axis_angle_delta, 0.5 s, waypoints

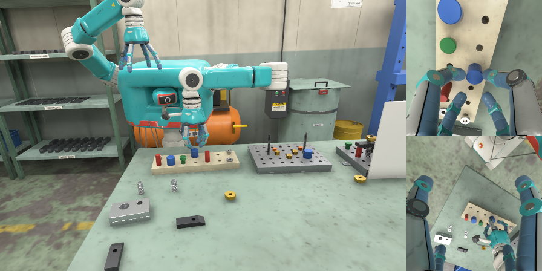R 353 40 322, 0 0 -100, 0 100 0, 126, tips 0 -73 123, 72 0 123, 0 72 123, -72 0 123. L 428 242 75, 0 0 -100, -30 -95 0, 35, tips 0 24 123, 24 0 123, 0 -24 123, -24 0 123. Base. Camera 1156 452 395, -91 -22 -36, -22 97 -4

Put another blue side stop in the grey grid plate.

right position: 0.0 0.0 0.0
left position: 0.0 -0.1 -2.8; rotation: -0.74 -0.56 -0.37 0.1; gripper: 3.5; thumb: 0.0 0.0 0.0; index: 0.0 0.0 0.0; middle: 0.0 0.1 0.0; ring: 0.0 0.0 0.0
